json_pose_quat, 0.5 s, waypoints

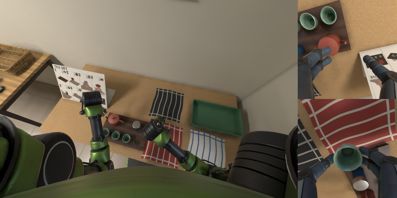R 295 -47 890, 0 -1 -100, -87 49 -1, 46, tips 0 -32 145, 12 32 147, -12 31 147. L 395 336 952, 0 0 -100, 53 85 0, 66, tips 0 42 145, 12 -41 147, -12 -41 147. Base. Camera 97 2 1655, 48 1 -87, 2 -100 0
{"right": {"position": [0.295, -0.047, 0.890], "rotation": [0.001, 0.507, -0.862, 0.005], "gripper": 0.046, "thumb": [0.000, -0.032, 0.145], "index": [0.012, 0.032, 0.147], "middle": [-0.012, 0.031, 0.147]}, "left": {"position": [0.395, 0.336, 0.952], "rotation": [0.001, 0.276, 0.961, 0.001], "gripper": 0.066, "thumb": [0.000, 0.042, 0.145], "index": [0.012, -0.041, 0.147], "middle": [-0.012, -0.041, 0.147]}, "base": [0.000, 0.000, 0.000]}

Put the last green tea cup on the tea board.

{"right": {"position": [0.232, 0.071, 0.863], "rotation": [0.001, 0.622, -0.783, -0.001], "gripper": 0.031, "thumb": [0.000, -0.023, 0.143], "index": [0.012, 0.024, 0.146], "middle": [-0.012, 0.024, 0.146]}, "left": {"gripper": 0.067, "middle": [-0.012, -0.040, 0.147]}}
